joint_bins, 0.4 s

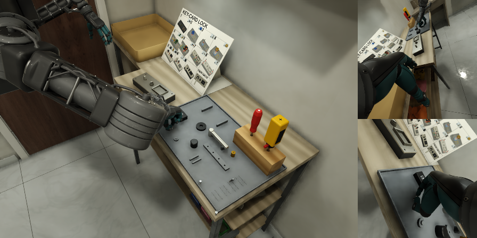R joints 73 63 -120 115 11 -37 66, 446 -249 18, 9 -15 -98, 86 50 0, 0, tips 18 35 106, 19 54 108, 6 44 69, -10 40 61. L joints -17 44 24 114 82 -88 -59, 375 396 153, 0 0 -100, -42 91 0, 96, tips 15 12 123, 21 -106 124, 4 -106 125, -13 -107 122. Torso joints 418. Base. Camera 93 -871 783, 37 60 -71, 85 -53 -1

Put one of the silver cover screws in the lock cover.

151 138 119 145 148 122 115 0 128 128 128 128 128 128 128 128 128 128 129 128 128 128 128 128 128 128 128 255 128 128 128 128 128 128 128 128 128 128 128 128 127 128 128 128
